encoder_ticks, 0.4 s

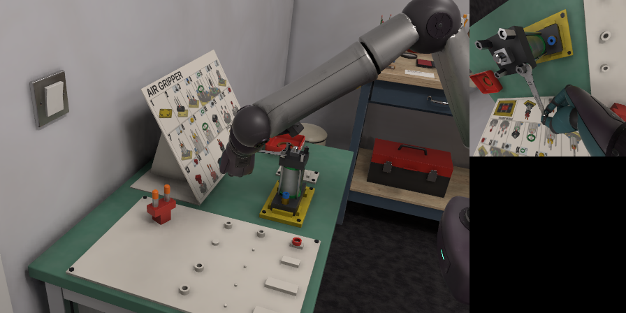R joints -7 40 13 86 117 -61 106, 633 -27 120, 55 -82 -15, -14 8 -99, 0, tips 15 41 124, 16 53 125, 6 45 63, -10 43 56, -22 42 51. Torso joints 633. Base. Camera 344 881 588, 27 -85 -46, -94 -33 6
1966,2498,2196,3031,3382,1349,3255,0,15,41,124,16,53,125,6,45,63,-10,43,56,-22,42,51,633,0,0,2048

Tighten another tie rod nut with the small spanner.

1974,2550,2176,2934,3445,1244,3294,0,16,51,120,18,40,120,6,45,63,-11,43,56,-22,42,51,633,0,0,2048
